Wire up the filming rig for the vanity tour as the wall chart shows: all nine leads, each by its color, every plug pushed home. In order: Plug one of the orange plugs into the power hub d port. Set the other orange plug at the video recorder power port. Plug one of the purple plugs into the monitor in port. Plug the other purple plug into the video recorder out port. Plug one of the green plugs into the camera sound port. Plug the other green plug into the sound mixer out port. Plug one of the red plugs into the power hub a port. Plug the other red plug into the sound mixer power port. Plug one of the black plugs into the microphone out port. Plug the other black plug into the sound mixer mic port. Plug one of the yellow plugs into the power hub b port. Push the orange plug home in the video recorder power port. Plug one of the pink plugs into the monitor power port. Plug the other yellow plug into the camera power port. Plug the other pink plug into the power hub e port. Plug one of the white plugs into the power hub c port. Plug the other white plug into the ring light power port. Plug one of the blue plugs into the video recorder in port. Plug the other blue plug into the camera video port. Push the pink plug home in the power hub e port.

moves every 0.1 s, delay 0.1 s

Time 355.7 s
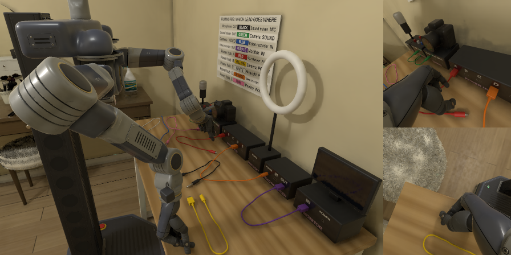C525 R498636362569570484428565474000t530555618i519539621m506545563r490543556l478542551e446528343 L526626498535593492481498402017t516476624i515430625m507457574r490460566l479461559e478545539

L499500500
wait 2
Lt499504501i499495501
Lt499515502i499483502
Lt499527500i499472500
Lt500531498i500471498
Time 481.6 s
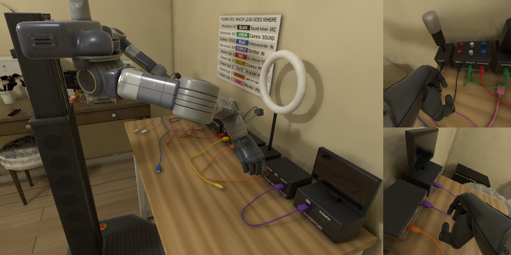C525 R555620421526596508530500404010t517529606i518566608m507543574r490540566l479539559e502543380 L485617575518595474446488417009t517471607i518436608m506456574r490460566l479461559e397526591

R492500508500505500500
R491500509500506500500
R489500510500507500500
R488499511500508500500
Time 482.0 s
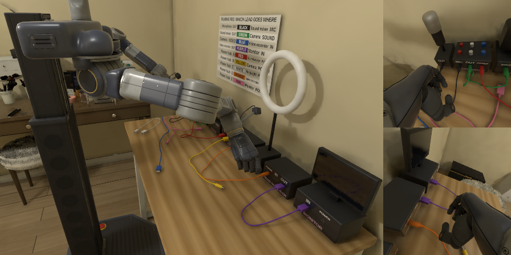C525 R551620425527596506521500402010t517529606i518566608m507543574r490540566l479539559e504544384 L485617575518595474446488417009t517471607i518436608m506456574r490460566l479461559e397526591

R487499513500509500500
R486500514500510500500e505511515
R484501516500511500500
R483500517500511500500e507504521
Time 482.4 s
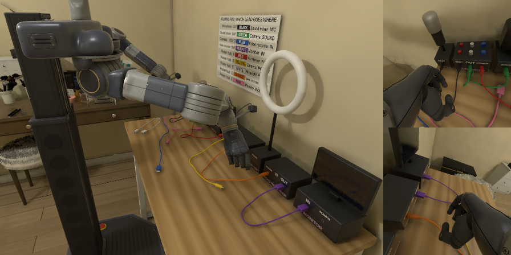C525 R545620432528596502506500400010t517529606i518566608m507543574r490540566l479539559e506548391 L485617575518595474446488417009t517471607i518436608m506456574r490460566l479461559e397526591

R482500518500512500500e508497524
R481499519500513500500e508495526
R479500521500514501500e508493529
R479500522501515501500e507491531
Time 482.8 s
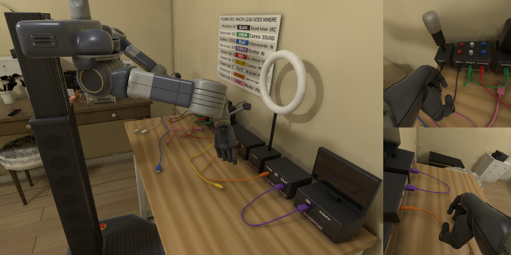C525 R537621441527596496486500401010t517529606i518566608m507543574r490540566l479539559e510546402 L485617575518595474446488417009t517471607i518436608m506456574r490460566l479461559e397526591

R478499523500516500500e506490533
R476500524500517500500e504491534
R475499526500517500500e502491533
R474498526500517500500e500490532
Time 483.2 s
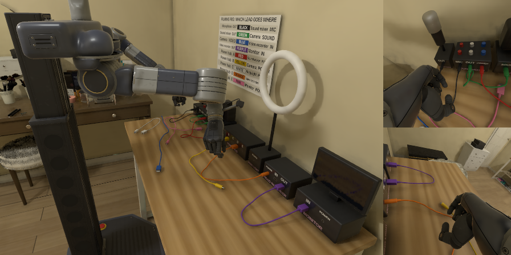C525 R527620452526596489461500408010t517529606i518566608m507543574r490540566l479539559e512542417 L485617575518595474446488417009t517471607i518436608m506456574r490460566l479461559e397526591

R473499527501518500500e499492532
R473500527501518500500e498495530
R473501527501518501500e496499528
R474500526501518501500
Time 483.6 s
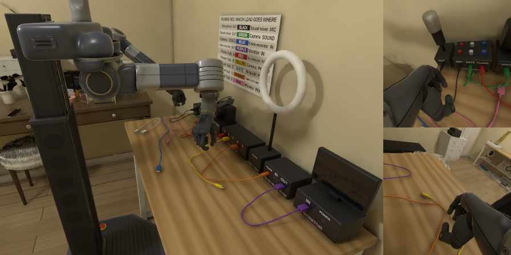C525 R515620465522596482437500422010t517529606i518566608m507543574r490540566l479539559e511539430 L485617575518595474446488417009t517471607i518436608m506456574r490460566l479461559e396526591

R473502526500519500500
R471503527500519500500
R473501528501518500500
R475502527501517500500
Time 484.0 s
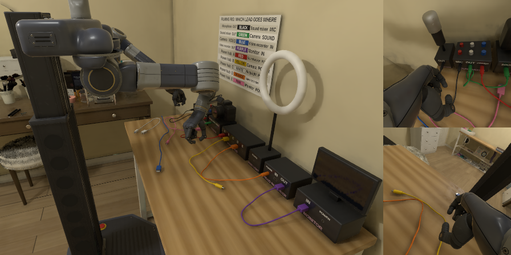C525 R503621477516596477418500443010t517529606i518566608m507543574r490540566l479539559e508544438 L485617575518595474446488417009t517471607i518436608m506456574r490460566l479461559e397526591

R475503526501517500500
R475505525501517500500
R476505524500516500500
R477504522500515500500
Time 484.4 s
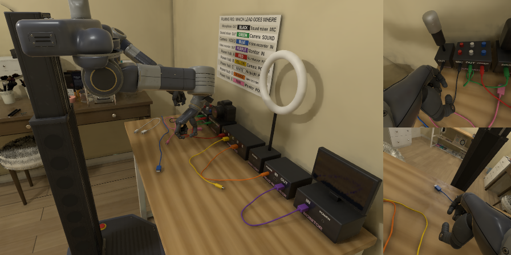C525 R492623489510596473406500467010t517529606i518566608m507543574r490540566l479539559e506548444 L485617575518595474446488417009t517471607i518436608m506456574r490460566l479461559e397526591

R479503520501514500500
R480503519501513500500
R482504518501512500500
R483504517501512500500
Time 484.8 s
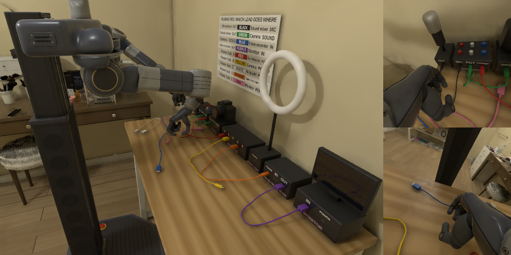C525 R484625498504596472401500486010t517529606i518566608m507543574r490540566l479539559e503551448 L485617575518595474446488417009t517471607i518436608m506456574r490460566l479461559e397526591

R485504516501511500500
R485504514500510500500
R486505512500509500500
R488506510501507500500
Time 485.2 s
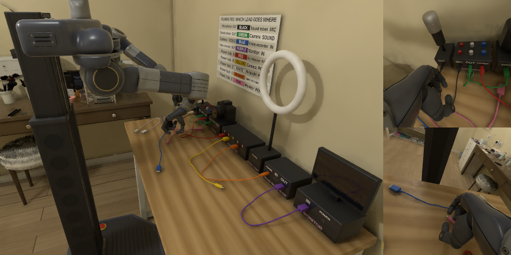C525 R477627505500596472400501502010t517529606i518566608m507543574r490540566l479539559e502554451 L485617575518595474446488417009t517471607i518436608m506456574r490460566l479461559e397526591

R489508509501506500500
R490510508500505500500
R492510507500504500500
R493509506501503500500
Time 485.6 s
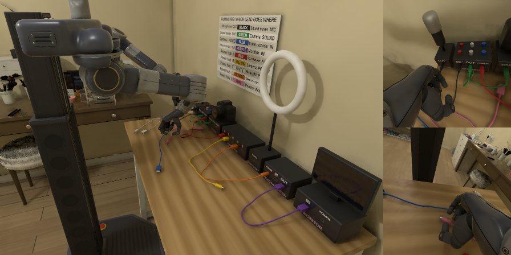C525 R473632510498596472401500510010t517529606i518566608m507543574r490540566l479539559e500556453 L485617575518595474446488417009t517471607i518436608m506456574r490460566l479461559e397526591

R494508504501503500500
R495507503500503500500
R496506503
R496505503501502500500
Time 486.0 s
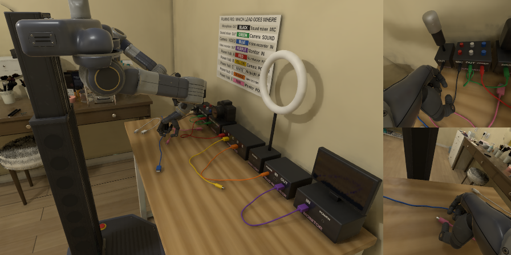C525 R471635512496596472401500514010t517529606i518566608m507543574r490540566l479539559e498559454 L485617575518595474446488417009t517471607i518436608m506456574r490460566l479461559e397526591

R496504502
R497503501500501500500
hold
hold
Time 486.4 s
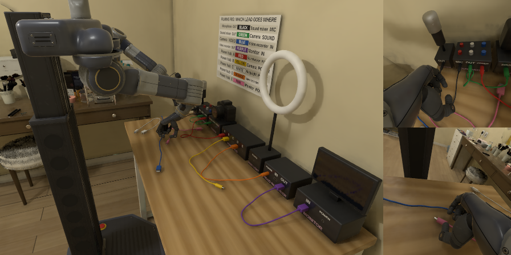C525 R470637513496596472401500516010t517529606i518566608m507543574r490540566l479539559e497560455 L485617575518595474446488417009t517471607i518436608m506456574r490460566l479461559e397526591

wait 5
R500502498
R500506498
R499512498499499500500
R498515497
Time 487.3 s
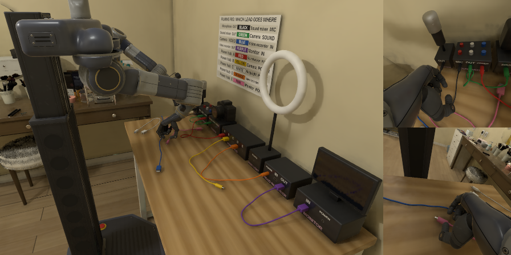C525 R470639513496596472401500516010t517529606i518566608m507543574r490540566l479539559e496561456 L485617575518595474446488417009t517471607i518436608m506456574r490460566l479461559e397526591

R498513497499499500500
R500508498
hold
hold
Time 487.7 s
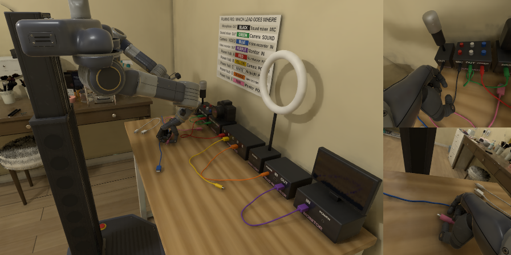C525 R470643512496595471401500514010t518529606i518566608m507543574r490540566l479539559e494563457 L485617575518595474446488417009t517471607i518436608m506456574r490460566l479461559e397526591

Rt500504500i500496500
Ri500495500
hold
Ri501495500
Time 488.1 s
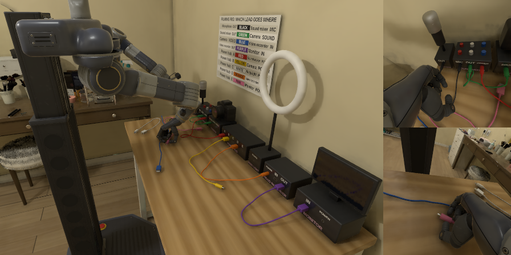C525 R470643512496596471401500514006t518532606i518562608m507543574r490540566l479539559e494563457 L485617575518595474446488417009t517471607i518436608m506456574r490460566l479461559e397526591

Rt500502500i501495500
hold
Rt500499500i500499500
Rt500502499i500497499m500500499r500500499l500500499
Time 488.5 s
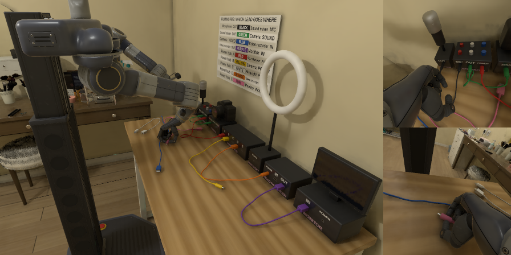C525 R470643512496596471401500514002t518533606i519558608m507543574r490540566l479539559e494563457 L485617575518595474446488417009t517471607i518436608m506456574r490460566l479461559e397526591

Rt500503499i500496498m500500497r500500497l500500497
hold
Rt500503499m500500497r500500497l501500497
Rt500503499i501496499m500500497r500500497l501500498
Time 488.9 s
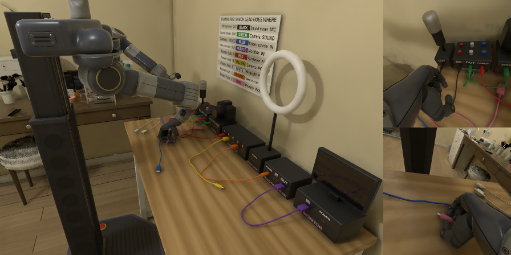C525 R470643512496596471401500514002t518534606i518558607m507543571r490540563l479539557e494563457 L485617575518595474446488417009t517471607i518436608m506456574r490460566l479461559e397526591

Rm500500497l500500498
Rt500505498i501494498m500500497r500500497l500501498
R499497498t501509496i502491495m500500497
R499493497t501511495i502489494m500500497r500501498l500501498
